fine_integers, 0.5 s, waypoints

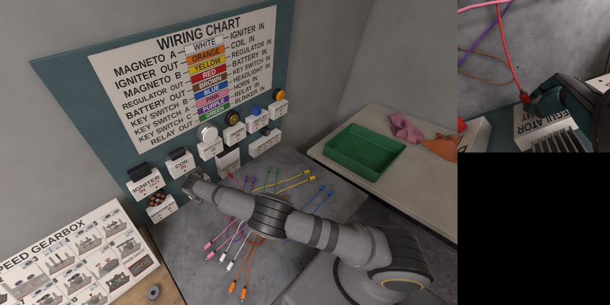R 639 124 75, 53 -69 -50, -2 57 -82, 2, tips 14 29 104, 14 50 106, 6 38 53. Base. Camera 124 338 800, 60 -41 -69, -63 -77 -8
63917,12395,7477,-3737,23429,-12088,183,1364,2920,10430,1434,4951,10584,574,3776,5319,0,0,0

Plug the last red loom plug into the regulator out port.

62613,12213,7232,-3402,23330,-12140,539,1317,2618,10441,1345,5224,10615,573,3728,5330,2,-3,-2
